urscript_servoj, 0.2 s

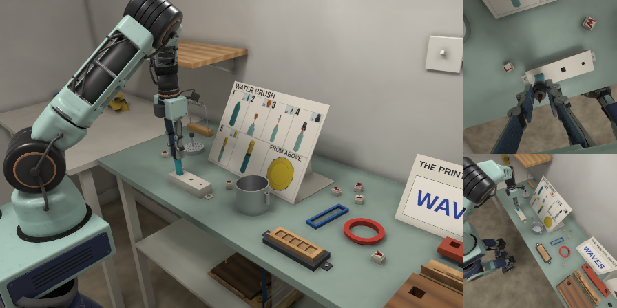R joints 24 47 62 104 132 -60 63, 485 169 118, -1 1 -100, -11 -99 -1, 24. Torso joints 346. Base. Camera -188 -777 638, 63 65 -43, 70 -72 -7
servoj([0.4146, 0.8223, 1.0749, 1.8130, 2.3118, -1.0399, 1.0958])
rq_move(210)
set_torso([0.346])
set_base([0.000, 0.000, 0.0000])

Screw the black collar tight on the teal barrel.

servoj([0.3743, 0.7792, 1.0093, 1.8115, 2.3700, -1.0103, 1.3643])
rq_move(219)
